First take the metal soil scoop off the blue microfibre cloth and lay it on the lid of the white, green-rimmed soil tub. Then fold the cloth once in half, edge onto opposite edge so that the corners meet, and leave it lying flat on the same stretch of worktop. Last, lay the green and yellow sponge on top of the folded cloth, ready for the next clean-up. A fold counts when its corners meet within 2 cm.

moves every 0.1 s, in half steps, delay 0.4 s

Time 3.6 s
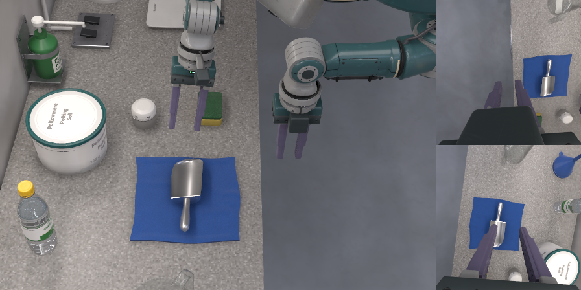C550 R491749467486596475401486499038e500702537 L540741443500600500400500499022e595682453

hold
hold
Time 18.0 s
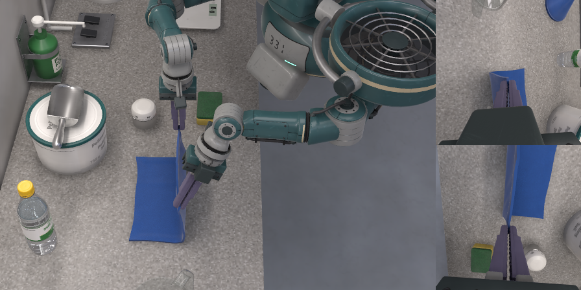C550 R487791505500600499400500499003e478742560 L488791449459589480409459503002e568737462

hold
hold
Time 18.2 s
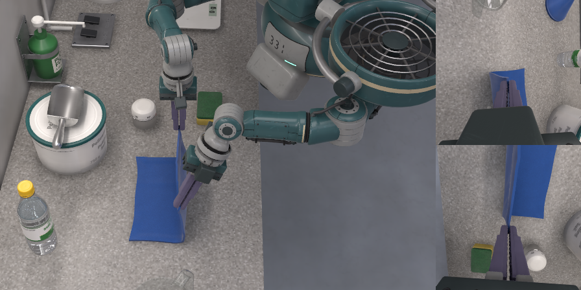C550 R487791505500600499400500499003e478742560 L488791449459589480409459503002e568737462

hold
hold
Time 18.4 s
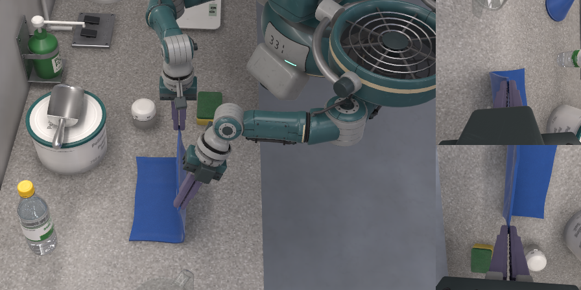C550 R487791505500600499400500499003e478742560 L488791449459589480409459503002e568737462

R484520499 L482520499497500509500
R467542500 L466540498493500516500
R458554502 L459550500492500520500
R459554500 L456550500491500522500
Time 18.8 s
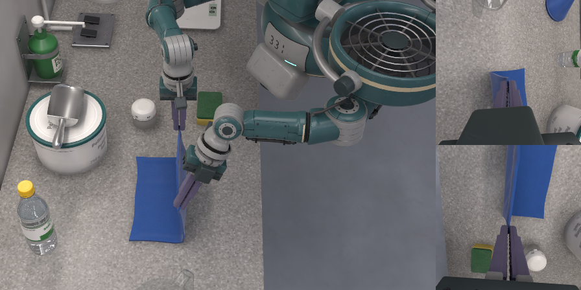C550 R487792505500600499400500499003e478742560 L488791449459589480409459503002e568737462

R459552500 L456550500489500520500
R459552500 L456550500489500520500
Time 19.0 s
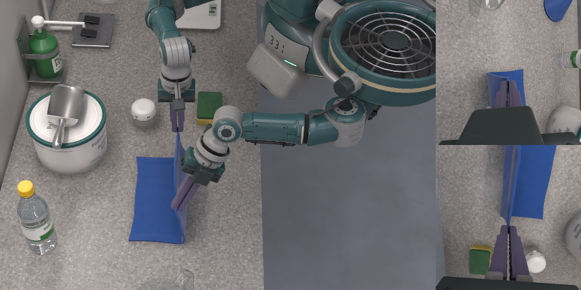C550 R485794505500600499400500499003e478742560 L486794449456587479410456504002e568738462

R459552500 L457550499491500522500
R460552499 L457548499491500522500
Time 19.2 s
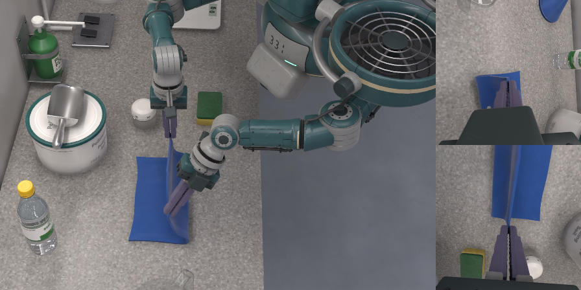C550 R480800505500600500400500499003e478745561 L481799449450583477414450505002e567741463

R459552500 L459548500491500522500
R462548500 L462544500491500519500
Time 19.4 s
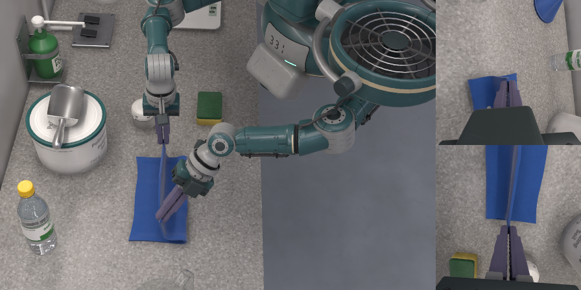C550 R476805505500600500400500499003e478747561 L477804449445579473417444507002e565745465

R477530501 L477526498495500512500
L491510497
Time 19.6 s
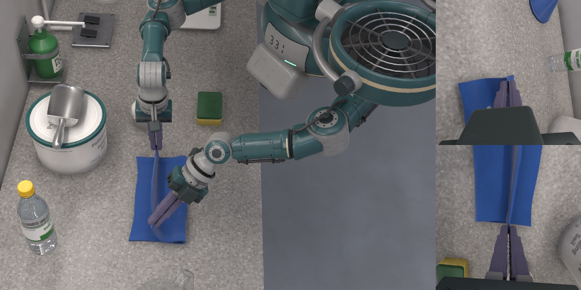C550 R472811505500600500400500499003e478749561 L472810449439574471421439509002e563750467

hold
R499500499 L500500500
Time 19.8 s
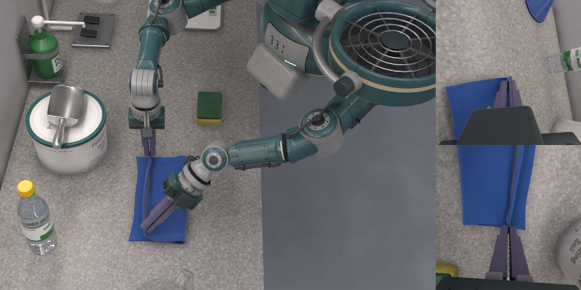C550 R467817506501600500400501499003e479752560 L468815449434568469426434511002e561755470

hold
hold
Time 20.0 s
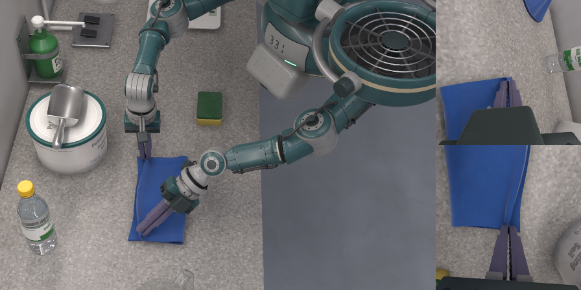C550 R466819506500600500400500499003e480753559 L466817449432566468428431512002e559758473

R486500501 L484500499
R475500501500500500521 L473500500500500500522
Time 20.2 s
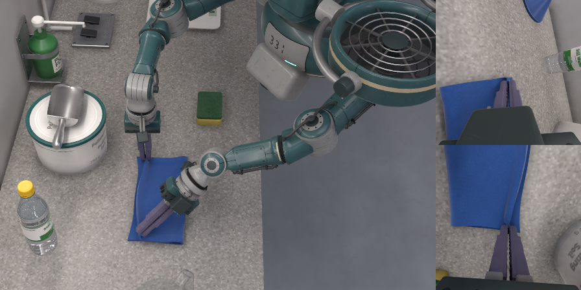C550 R465819505500600499400500499003e480753559 L466817449432566468428431512002e559758474

R477498501 L477496501
L493494499
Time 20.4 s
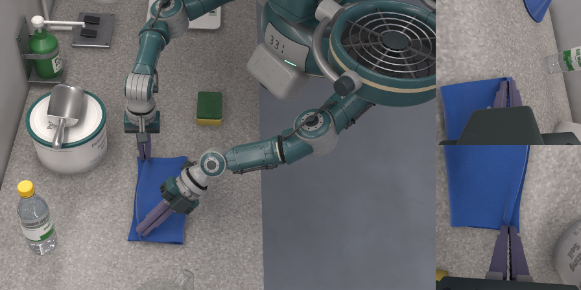C550 R465819505500600499400500499003e480753559 L466817449432566468428431512002e559758474

L499494499
L500494500
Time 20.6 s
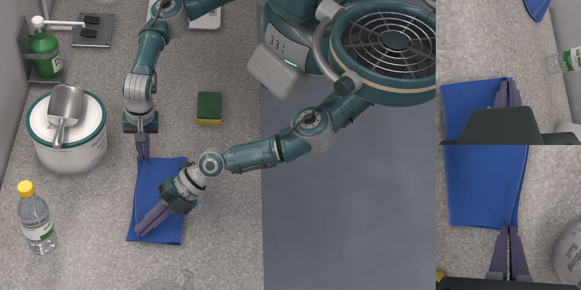C550 R464819505500600499400500499003e480753559 L464817449432566468428431512002e558758475

hold
R500498500500500500503 L501496499500500500503
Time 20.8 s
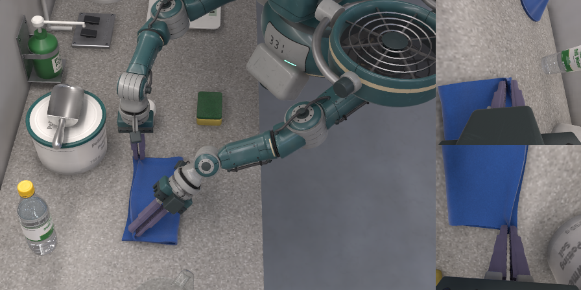C550 R462819505500600499400500499008e480753558 L462816449432566468428431512013e555758479

R493482499 L499480499
R489460500500500500506 L499460501
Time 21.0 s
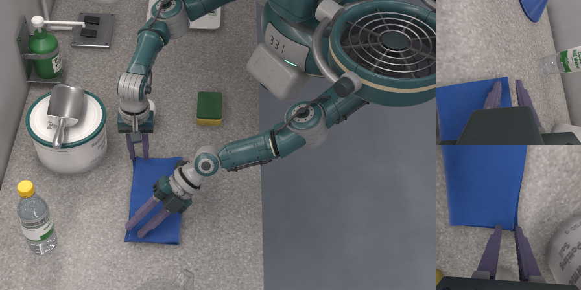C550 R462819505500600499400500499024e480753558 L462816449432566468428431512024e554758479

R507444510501500501500 L512446505501500496500
R535442524504500501510 L534440507504498493500
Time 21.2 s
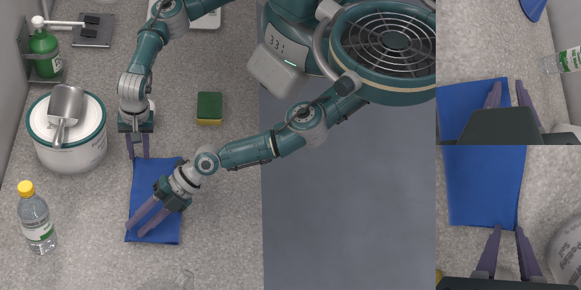C550 R462819505500600499400500499027e480753558 L462815449432566468428431512027e555758478

R558462546508502500500 L564456516508498486500
R573484565510502498511 L589476525511496480503
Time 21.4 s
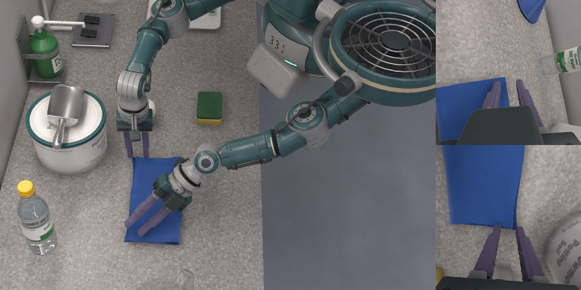C550 R461816505500600499400500499031e480752558 L462813449432566468428431512027e555757478

R579498576513502498500 L600488530513496477500e558460453
R581498581513502498510 L603490530513496477500
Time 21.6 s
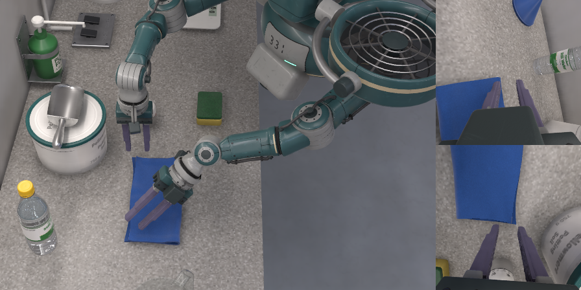C550 R462810507499600500400499499037e479749559 L464807450433567468427432512027e557753474

R581498581513502498500 L604490529513496474500
R581500581513504498510 L603490530513496474500
